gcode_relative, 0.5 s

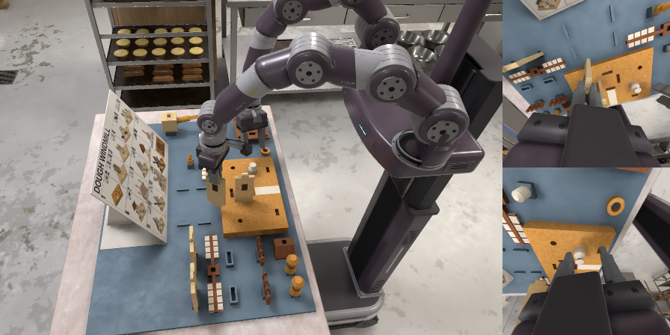R 403 -139 1005, -8 31 -95, -96 -28 -1, 50. L 545 62 1094, -1 0 -100, -48 -88 0, 10. Base. Camera 572 759 1914, -12 -66 -74, -99 13 5

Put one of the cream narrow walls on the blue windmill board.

T1 G91 G1 X11.7 Y35.1 Z-1.3 A-2.9 B-0.4 C3.1 S49.9
T2 G91 G1 X-7.0 Y93.5 Z-4.9 A0.2 B0.1 C-20.7 S0.0
